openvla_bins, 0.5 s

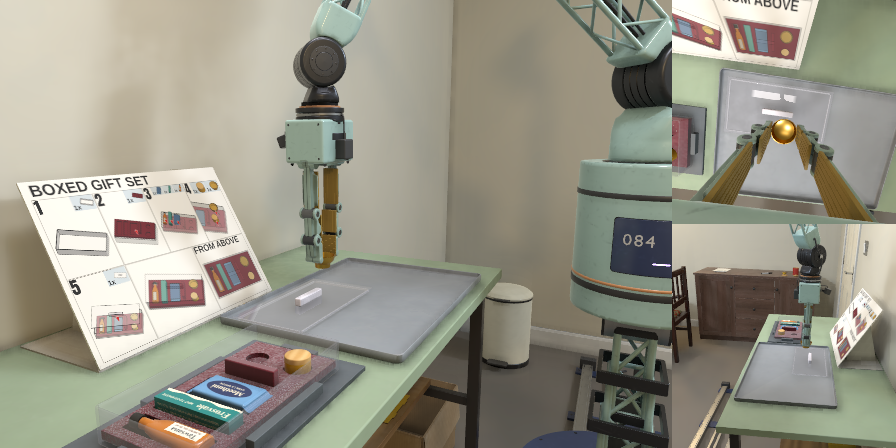R -27 43 968, 1 98 19, 48 -17 86, 47. Base. Camera 328, -1 -99 -17

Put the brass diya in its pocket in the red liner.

100 144 36 132 129 125 52 128 128 128
